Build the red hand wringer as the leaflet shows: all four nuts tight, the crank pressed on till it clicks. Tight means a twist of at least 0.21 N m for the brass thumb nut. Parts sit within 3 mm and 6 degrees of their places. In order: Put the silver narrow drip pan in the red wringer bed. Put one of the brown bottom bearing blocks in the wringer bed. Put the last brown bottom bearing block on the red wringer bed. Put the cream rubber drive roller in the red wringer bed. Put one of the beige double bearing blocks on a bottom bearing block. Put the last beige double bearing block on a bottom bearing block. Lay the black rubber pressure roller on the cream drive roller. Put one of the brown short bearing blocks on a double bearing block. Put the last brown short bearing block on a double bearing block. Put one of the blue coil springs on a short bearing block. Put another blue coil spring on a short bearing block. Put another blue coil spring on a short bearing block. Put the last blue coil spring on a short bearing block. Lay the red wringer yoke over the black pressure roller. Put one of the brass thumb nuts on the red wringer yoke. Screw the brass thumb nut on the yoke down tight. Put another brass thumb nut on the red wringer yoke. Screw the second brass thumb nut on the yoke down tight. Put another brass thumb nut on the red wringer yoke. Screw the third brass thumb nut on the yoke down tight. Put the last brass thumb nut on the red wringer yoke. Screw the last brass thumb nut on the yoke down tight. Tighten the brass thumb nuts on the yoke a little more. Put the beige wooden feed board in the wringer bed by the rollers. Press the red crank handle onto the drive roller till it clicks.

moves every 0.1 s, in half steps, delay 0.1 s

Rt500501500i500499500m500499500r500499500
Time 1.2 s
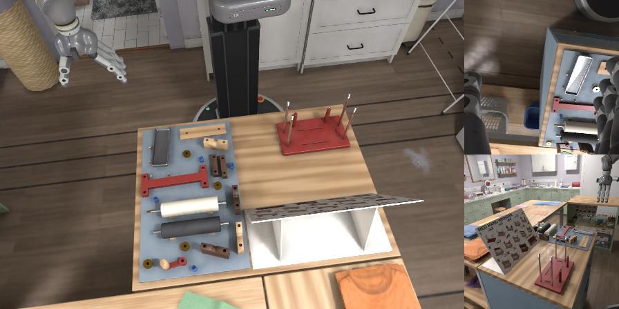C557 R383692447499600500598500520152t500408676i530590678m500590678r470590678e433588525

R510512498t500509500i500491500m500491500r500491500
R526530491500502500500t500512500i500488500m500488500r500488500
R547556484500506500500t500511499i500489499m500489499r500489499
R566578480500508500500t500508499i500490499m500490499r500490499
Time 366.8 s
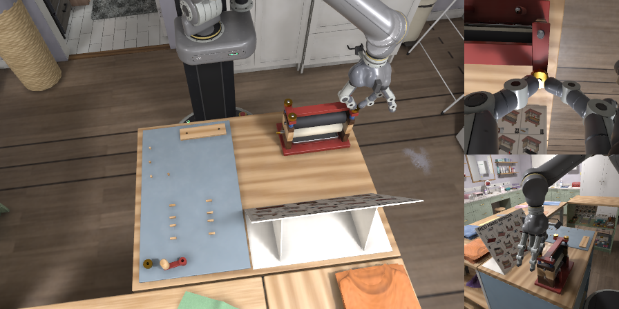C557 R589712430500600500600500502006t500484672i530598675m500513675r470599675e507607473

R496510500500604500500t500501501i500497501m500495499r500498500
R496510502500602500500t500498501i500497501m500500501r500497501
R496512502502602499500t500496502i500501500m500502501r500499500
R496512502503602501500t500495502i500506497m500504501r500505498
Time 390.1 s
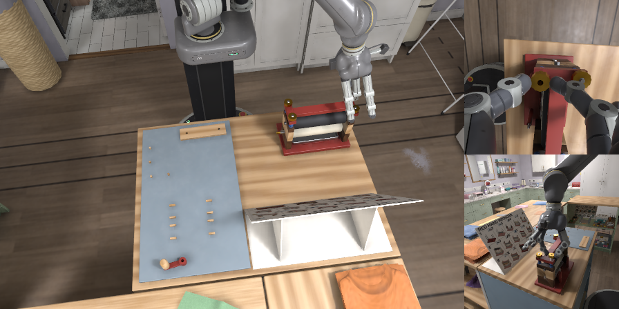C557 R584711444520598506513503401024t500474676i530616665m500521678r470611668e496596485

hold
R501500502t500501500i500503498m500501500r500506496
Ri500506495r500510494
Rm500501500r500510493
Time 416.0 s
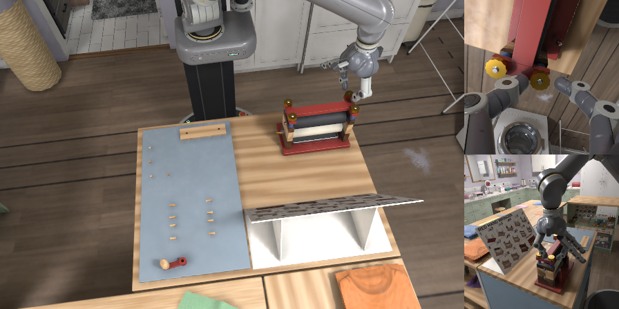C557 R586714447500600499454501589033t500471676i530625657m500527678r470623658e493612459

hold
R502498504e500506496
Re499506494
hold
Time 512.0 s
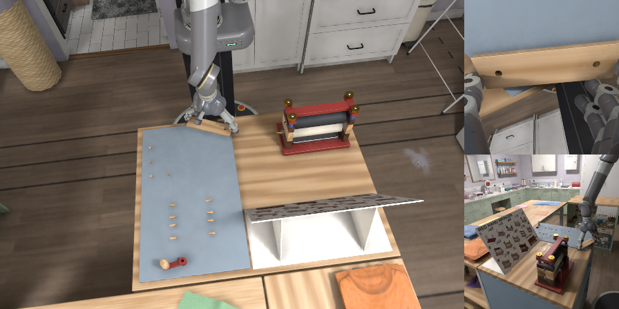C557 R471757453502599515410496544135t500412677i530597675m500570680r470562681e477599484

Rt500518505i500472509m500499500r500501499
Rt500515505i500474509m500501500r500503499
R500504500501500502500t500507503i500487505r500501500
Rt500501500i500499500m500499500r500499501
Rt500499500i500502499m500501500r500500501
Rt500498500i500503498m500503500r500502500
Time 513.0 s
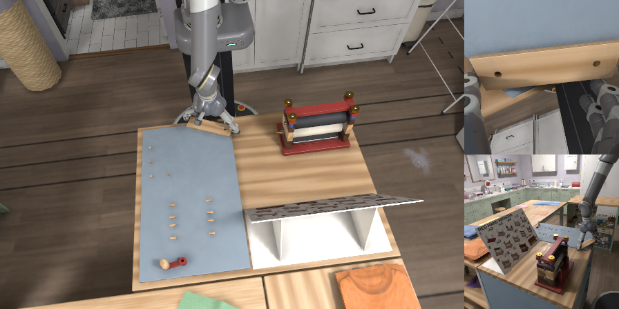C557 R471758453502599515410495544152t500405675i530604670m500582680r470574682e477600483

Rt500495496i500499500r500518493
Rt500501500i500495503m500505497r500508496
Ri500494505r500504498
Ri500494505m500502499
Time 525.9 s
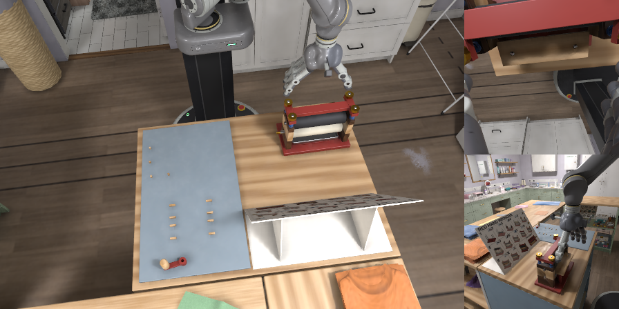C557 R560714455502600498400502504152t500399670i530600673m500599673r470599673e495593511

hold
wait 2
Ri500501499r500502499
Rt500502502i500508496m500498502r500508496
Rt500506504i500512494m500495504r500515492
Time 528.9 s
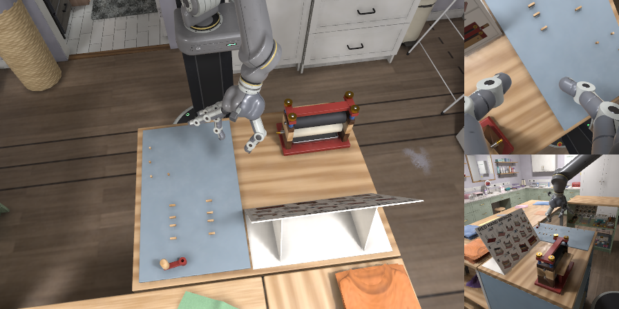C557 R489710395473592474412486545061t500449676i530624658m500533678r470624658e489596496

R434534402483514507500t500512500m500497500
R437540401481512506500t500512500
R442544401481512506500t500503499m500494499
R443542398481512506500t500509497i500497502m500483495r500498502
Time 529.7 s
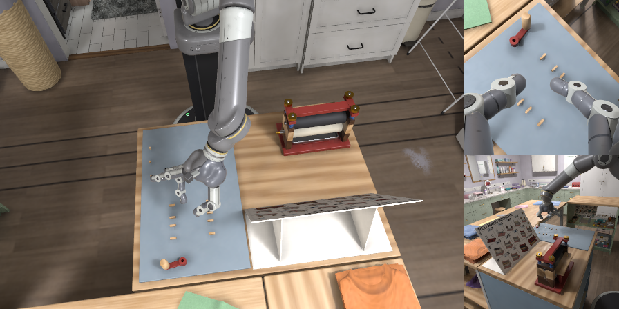C557 R459726352456581461425491565030t500468675i530621660m500521676r470623659e495622464

R452544399480510504500
R452542405480508504500i500503497
R458536422484506503500r500503497
R472526445487504501500
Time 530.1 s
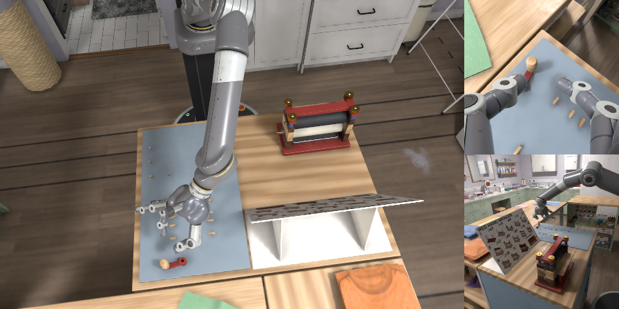C557 R446736330450574455431497572037t500468676i530620661m500529678r470623659e492644449

R488516466i500503497
R498506486
Ri500503497
R503500501498500501500i500503497
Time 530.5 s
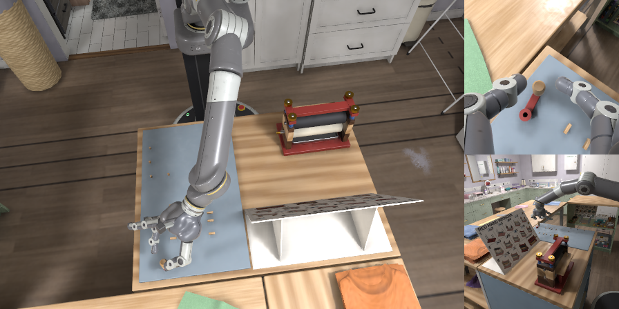C557 R442740321448571452432500574037t500468676i530618662m500529678r470622659e489653445

R500500500498500501500i500503497
hold
hold
hold
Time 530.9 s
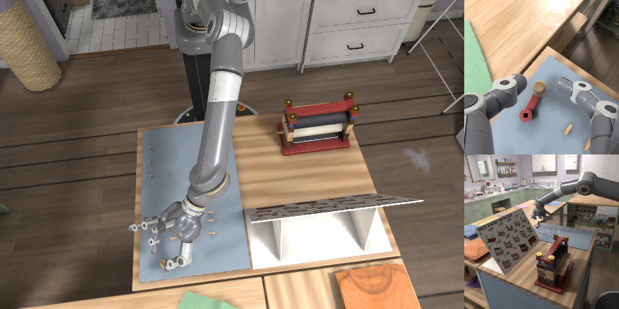C557 R442740321448570452432500574037t500468676i530616664m500529678r470622659e489653445

R502500499i500506495
hold
R502500499
Ri500505496
Ri500505496
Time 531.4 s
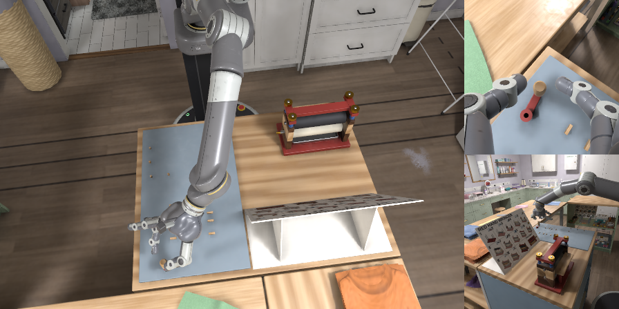C557 R442740321448570452432500574037t500468676i530618663m500529678r470622659e489654445

Ri500505496
R500502500i500504496
R499514498
R497528497i500503497
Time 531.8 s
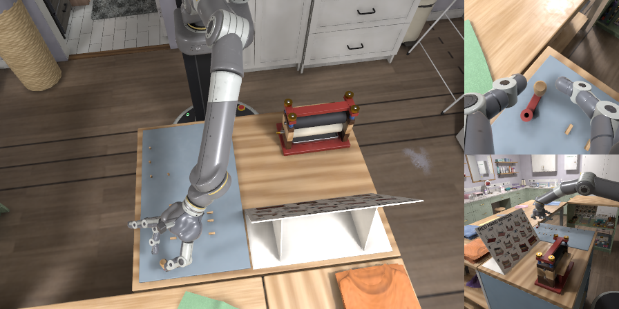C557 R442740321448570452432500574037t500468676i530623659m500529678r470622659e489654445

R497540497
R497540499
R500528500i500504496
R500516500
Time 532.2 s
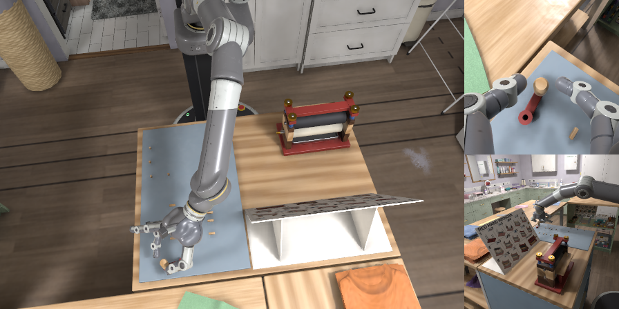C557 R442748321448570452432500574037t500468676i530622659m500529678r470622659e489659443

R500510500
R499508503i500504496
hold
hold
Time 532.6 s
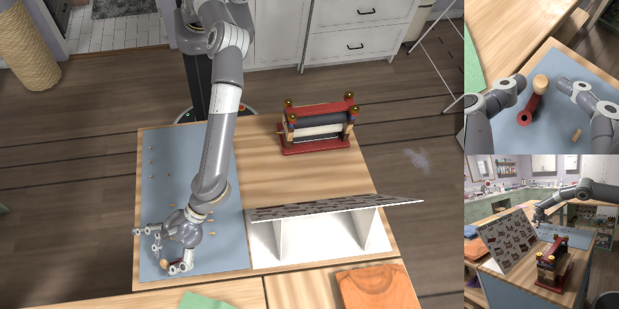C557 R441750321448570452432500574037t500468676i530622660m500529678r470622659e489661443

R502500499
hold
Rt500504500i500503497m500496500r500502498
Rt500512500m500488500
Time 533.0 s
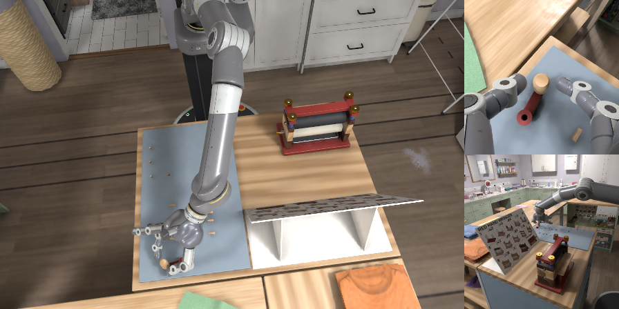C557 R442751321448570452432500574037t500468676i530622660m500529678r470622659e489661443

hold
Rt500503499i500503497m500495498
Rt500511497i500500499m500484494r500500499
Rt500518493i500497502m500472487r500497503
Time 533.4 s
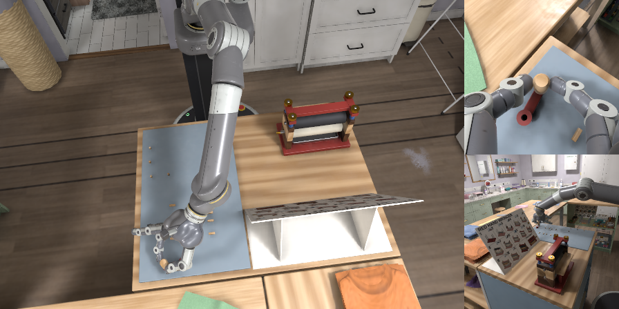C557 R442751321448570452432500574020t500477676i530621661m500520677r470621660e489661443

Rt500524490i500495504m500466484r500494505
Ri500495504r500493505
Rt500523490i500496503m500467484r500493505
Ri500497502r500494504
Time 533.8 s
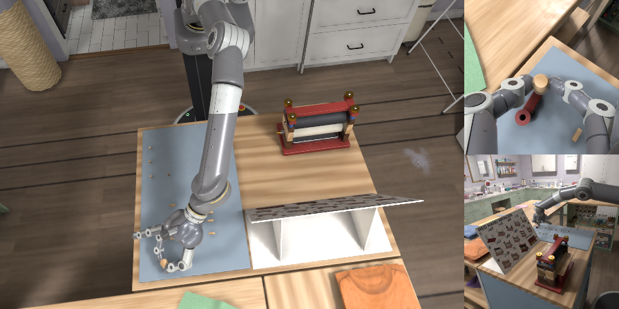C557 R442751321448570452432500574015t500479675i530612668m500517677r470613667e489661443

Rm500468484r500493504
Rt500522490i500498501r500493504
Ri500498501m500469484r500493504
R498496501i500497502m500469485r500493504
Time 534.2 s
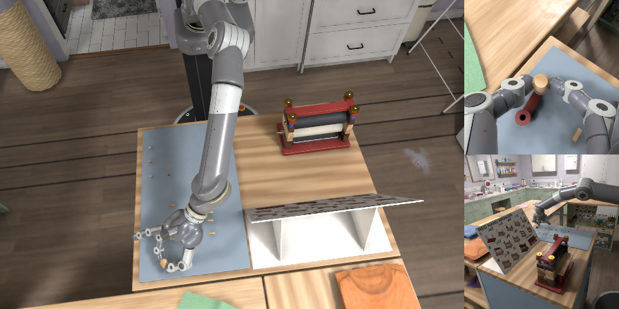C557 R442751321448570452432500574015t500479675i530608670m500517677r470605671e489661443

R499478503i500496503r500494503
R501460506501500497500
R512456523502500490500i500499500r500497501
R523462542504504483500i500503498r500497501
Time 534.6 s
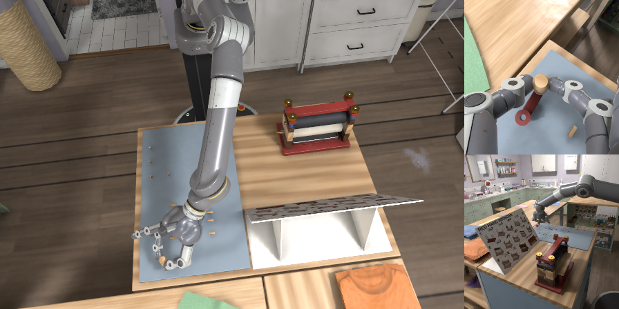C557 R442745322449571452432501574015t500479675i530605672m500517677r470598675e489657444

R537470565509506474500r500496501e485408531
R550482585514508466500e471398539
R555490596514510461500e465404541
R560498603517512458500
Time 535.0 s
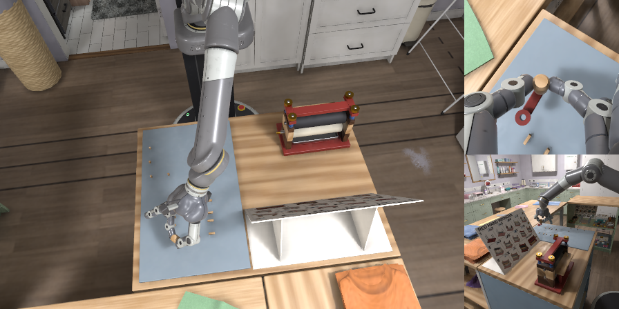C557 R452740338464583458437511577015t500479675i530606672m500517677r470594676e487637451

R562502604518512457500
R564504603519512459500
R562502604521512458500
R561502605523512457500
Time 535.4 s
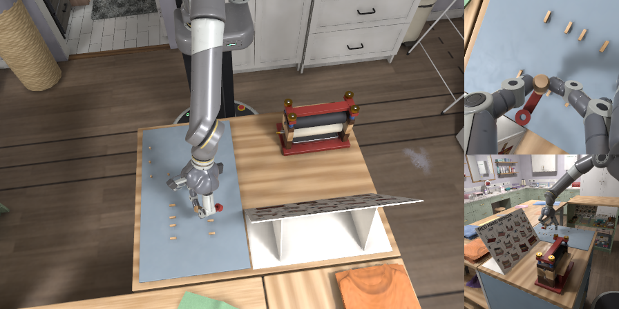C557 R467741361488595470449520584015t500479675i530606672m500517677r470594676e479620460

R559500605524512459500
R561502606525512461500
R564504607525512461500e444472522
R561506606525512461500
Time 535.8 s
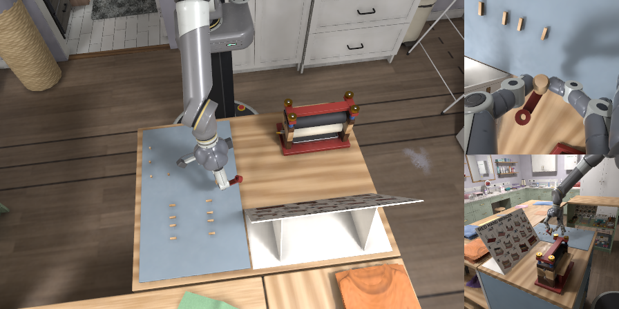C557 R482741384515598485464519591015t500479675i530606672m500517677r470594676e469610468

R557508606526512460500
R559510605529512461500
R561510605530512463500
R558510604530510463500
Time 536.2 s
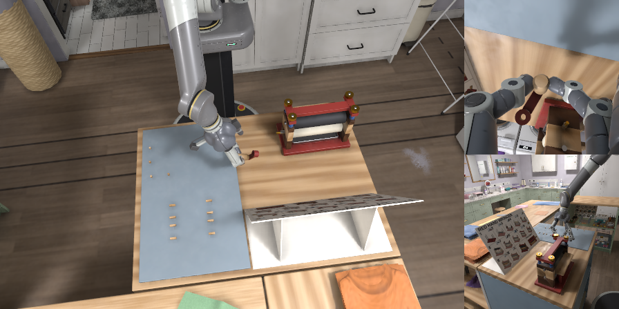C557 R496743408541591500477510597015t500479675i530606672m500517677r470594676e459606472

R554516599528510464500
R549524592527508467500e451528478
R542536578523506473500e454540465
R531546556517504479500e463546459
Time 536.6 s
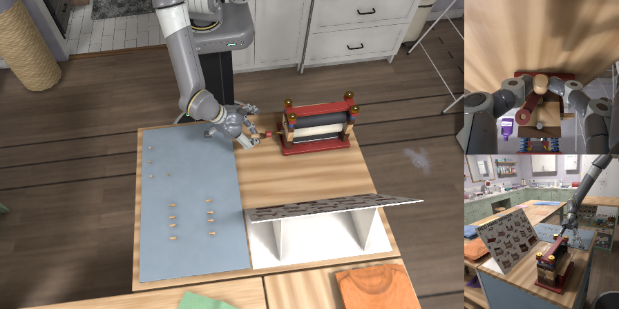C557 R509746429563577512485496599015t500479675i530606672m500517677r470594676e450609470

R519548533512502488500e472546460
R507544517507502495500e481540467
R501526506e490522482
Re498506494
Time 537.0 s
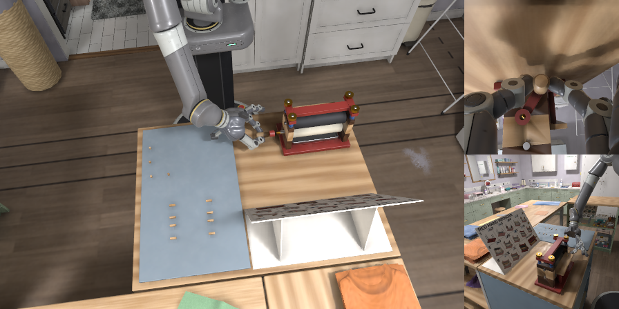C557 R513756435568571517486490599015t500479675i530606672m500517677r470594676e444618462

hold
hold
R506498499498500501500
R513494501496500502500
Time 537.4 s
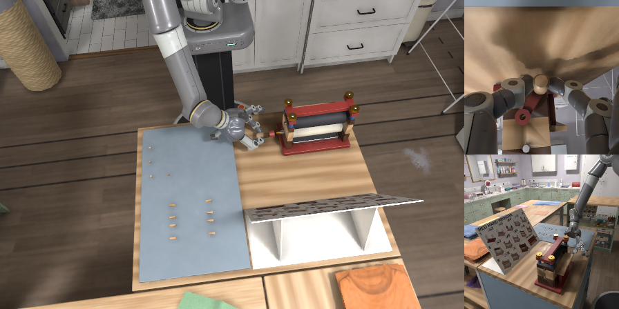C557 R513756435568571516487490599015t500479675i530606672m500517677r470594676e443619462

R512494503
R508496503
R506498499
R509498500
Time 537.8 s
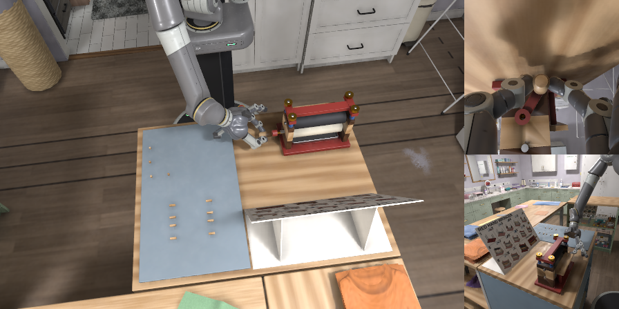C557 R515755436568572515487492599015t500479675i530606672m500517677r470594676e445618462

R510500502
R507500501
R504498500
hold
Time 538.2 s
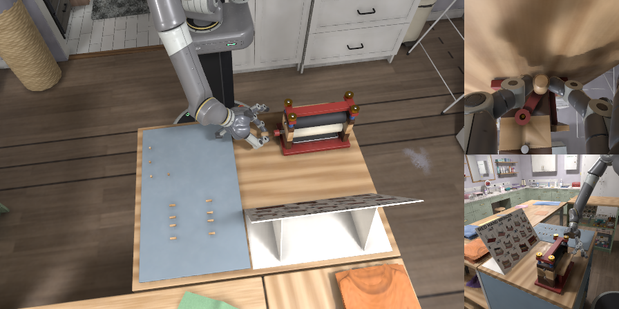C557 R517755436568572515487492599015t500479675i530606672m500517677r470594676e446618462

hold
R504500500499500498500
R509500500
R510500502
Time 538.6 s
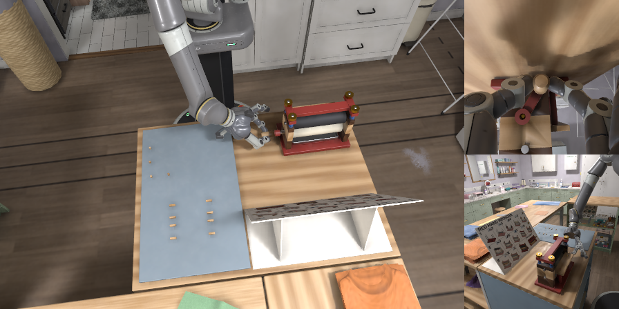C557 R518755436568571515487492599015t500479675i530606672m500517677r470594676e446618462

R508498503
R507498501
R507498501
R510500502
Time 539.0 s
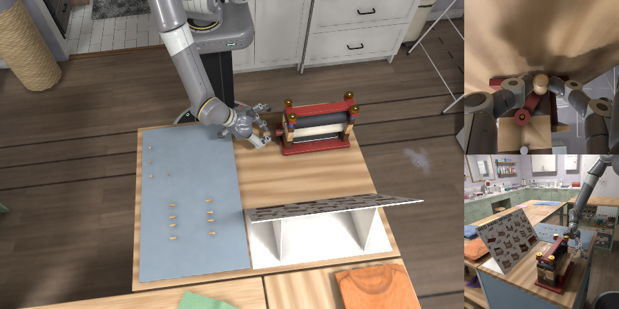C557 R519755436568571515487492599015t500479675i530606672m500517677r470594676e446618462

R512500502
R512498502
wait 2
R505498502
R499498503500500500500
R496498500
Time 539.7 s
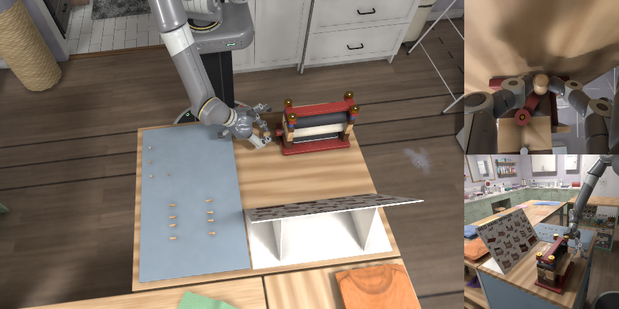C557 R519756436568572515487492599015t500479675i530606672m500517677r470594676e447618462

R492500497499502503500
R492500497
R496498500498500501500
hold
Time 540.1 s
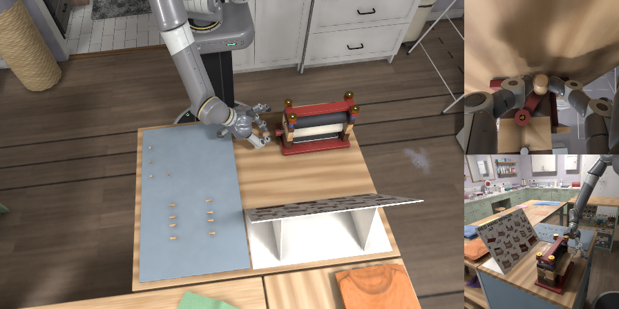C557 R518756436568572515487492599015t500479675i530606672m500517677r470594676e447618462

hold
R503498501
R507498501501500502500
hold
hold
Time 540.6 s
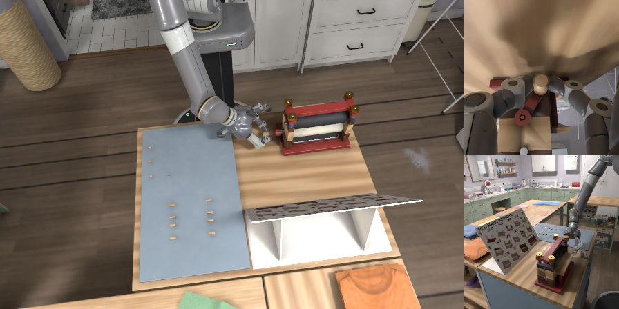C557 R519756436567573515487492599015t500479675i530606672m500517677r470594676e447617462

hold
Rt500517493i500501499m500476490
Rt500506498i500501500m500491497
Rt500499500i500501500m500501500
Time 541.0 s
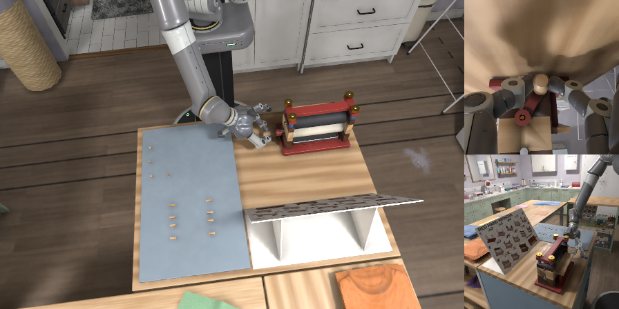C557 R519756436567573515487492599015t500479675i530605672m500518677r470594676e448617462

R502502495t500499500m500501500
R503506488
R504506483
R504506483i500502499m500500499r500502499
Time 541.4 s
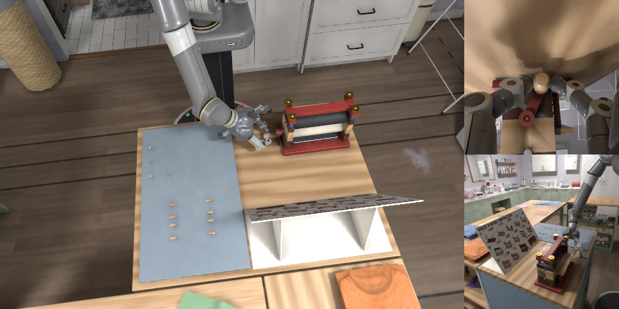C557 R519756434567573515487492599020t500477675i530605672m500520678r470594676e448618461

R501504482m500499499
R501504482
R503502481t500500499
R503500481
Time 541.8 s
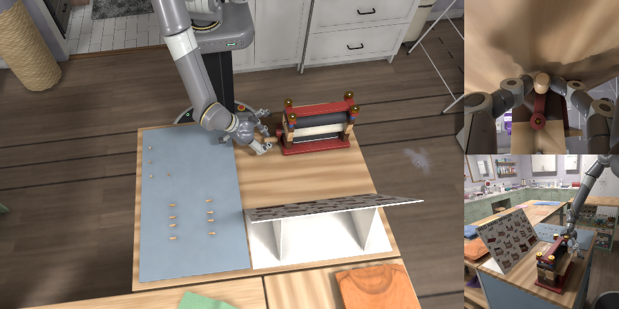C557 R520757430567573515487492599020t500478675i530607671m500521677r470595675e449620460

hold
hold
R500500500
Rt500499501i500517486r500529482
Rt500500501i500512491m500496499r500522488
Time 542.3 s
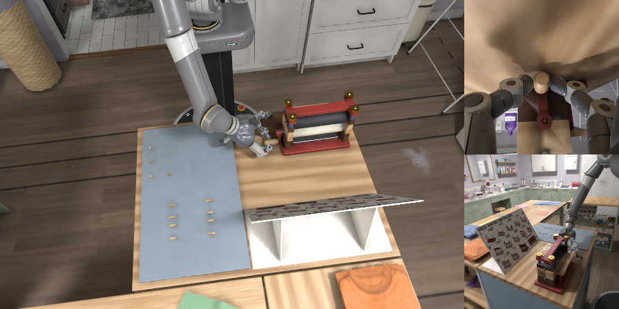C557 R520757428567573515487492599020t500477674i530607671m500521677r470596675e450621459

Rt500497501i500509493m500501500r500516489
Rt500491501i500506494m500509501r500508493
Rt500486501i500505495m500515501r500507494
Rm500513501
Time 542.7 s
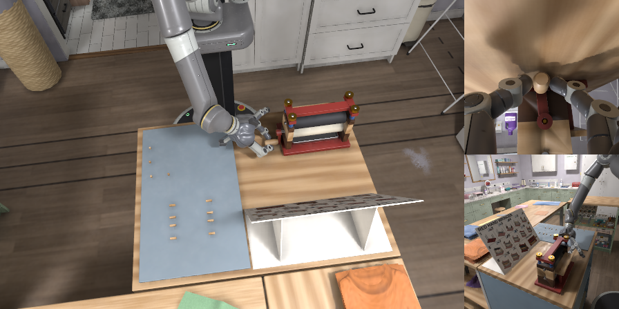C557 R520757428567573515487492599025t500474675i530620661m500522677r470619661e450621459

hold
hold
hold
hold
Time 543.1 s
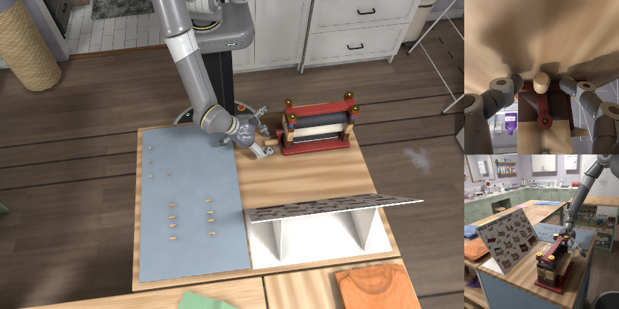C557 R520757428567573515487492599049t500463676i530624657m500535678r470625657e450621459

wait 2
R490486498t500496500m500504500
R479470496t500488500m500512500
R470454496t500480500m500520500
R463442496t500478500m500522500e487460540
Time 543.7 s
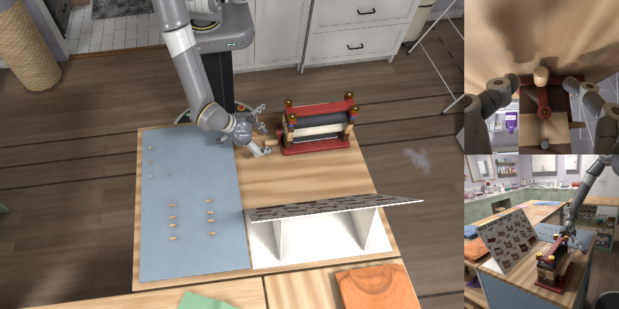C557 R517753428567573514487492599062t500457676i530624657m500542678r470625657e450618461

R452424495e484450555
R440406493e488444564
R438398492e493444569
R440398491e494452566
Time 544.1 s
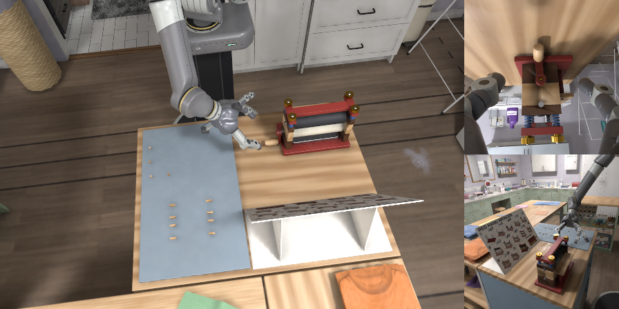C557 R505734427567573514488493599098t500439676i530624657m500560678r470625657e447607473

R442398488
R446402486
R458422488
R471448493
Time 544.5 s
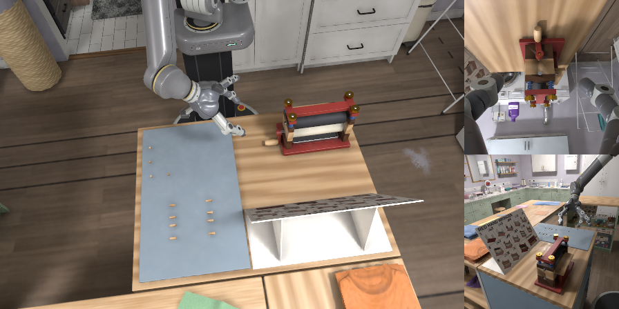C557 R493712425567573513488493599100t500438676i530624657m500561678r470625657e447597487

R485474496
hold
hold
R500500500500500500500
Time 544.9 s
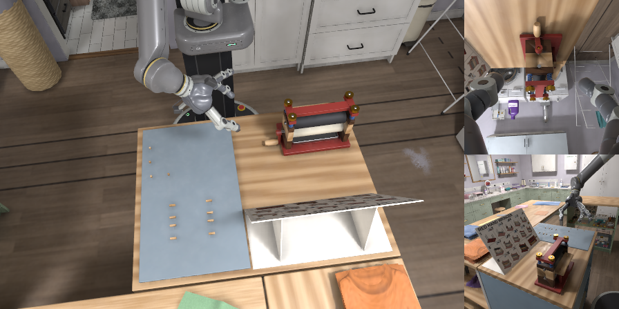C557 R490707424567573514488492599100t500438676i530624657m500561678r470625657e447596491

hold
hold
hold
hold
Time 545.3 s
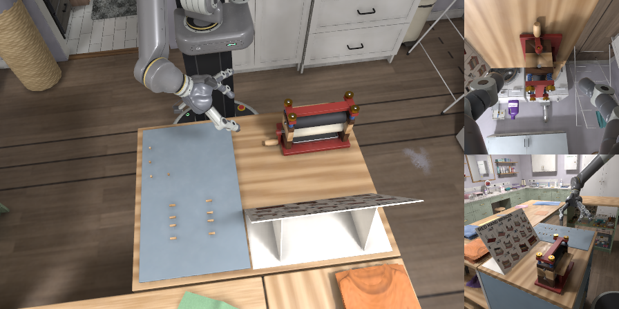C557 R490707424567573514488492599100t500438676i530624657m500561678r470625657e447596491

hold
hold
hold
hold
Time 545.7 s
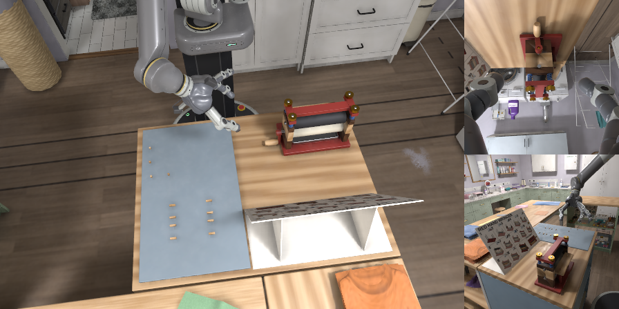C557 R490707424567573514488492599100t500438676i530624657m500561678r470625657e447596491

hold
hold
hold
hold
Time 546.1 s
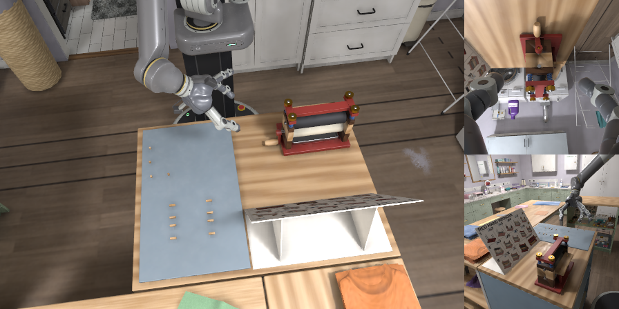C557 R490707424567573514488492599100t500438676i530624657m500561678r470625657e447596491

done
